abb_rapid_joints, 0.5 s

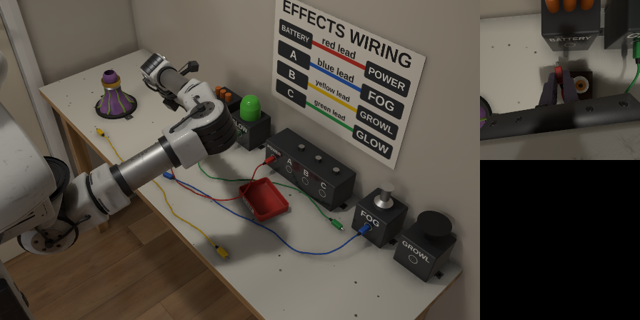R joints 21 109 -97 105 -103 70 78, 768 277 84, 49 10 -87, 20 -98 -1, 12. Torso joints 506. Base. Camera 130 -705 923, 48 57 -67, 76 -65 -1
MoveAbsJ [21.4,108.6,-96.9,105.4,-103.4,70.0,78.1], vmax, fine, tool0;
g_MoveTo 11.7;
Set_torso [505.9];
Set_base [0.0,0.0,0.0];

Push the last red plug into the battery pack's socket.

MoveAbsJ [18.7,106.8,-100.9,101.1,-106.1,72.7,87.2], vmax, fine, tool0;
g_MoveTo 0.0;
